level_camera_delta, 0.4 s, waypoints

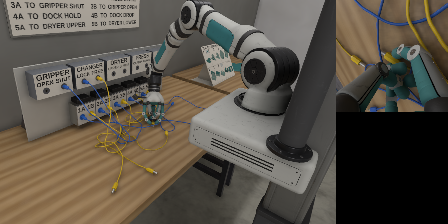R -24 577 1026, 4 87 -50, 53 40 75, 32, tips 0 28 99, 14 -6 146, 16 22 108, -10 12 146, 15 4 119. Base. Camera 593, 4 45 89, 100 -9 0

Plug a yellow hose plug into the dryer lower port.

R500501500500500500483t500499501i484507492m500500500r512488492l501501498 B500500500
